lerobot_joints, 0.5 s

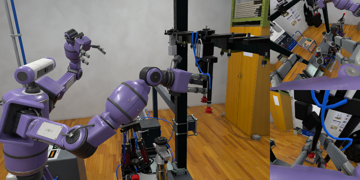R joints 80 62 -23 72 -115 52 7, 815 -312 1476, 94 23 -26, 23 -97 0, 15. L joints 67 90 20 117 -63 92 12, 361 220 1554, 64 -54 -54, -72 -68 -17, 128. Torso joints 536. Camera 448 -1117 1718, 9 95 -29, 99 -12 -6
{"right_j1.pos": 80.2, "right_j2.pos": 62.4, "right_j3.pos": -23.3, "right_j4.pos": 72.4, "right_j5.pos": -115.1, "right_j6.pos": 52.3, "right_j7.pos": 7.3, "right_grip.pos": 12, "left_j1.pos": 66.5, "left_j2.pos": 89.9, "left_j3.pos": 19.9, "left_j4.pos": 117.0, "left_j5.pos": -63.2, "left_j6.pos": 92.3, "left_j7.pos": 11.9, "left_grip.pos": 100, "t1.pos": 536.4}

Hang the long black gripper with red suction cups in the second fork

{"right_j1.pos": 72.1, "right_j2.pos": 70.6, "right_j3.pos": -19.2, "right_j4.pos": 88.6, "right_j5.pos": -114.6, "right_j6.pos": 54.9, "right_j7.pos": 16.9, "right_grip.pos": 0, "left_j1.pos": 66.2, "left_j2.pos": 89.7, "left_j3.pos": 20.3, "left_j4.pos": 117.1, "left_j5.pos": -63.2, "left_j6.pos": 92.5, "left_j7.pos": 12.0, "left_grip.pos": 100, "t1.pos": 537.1}
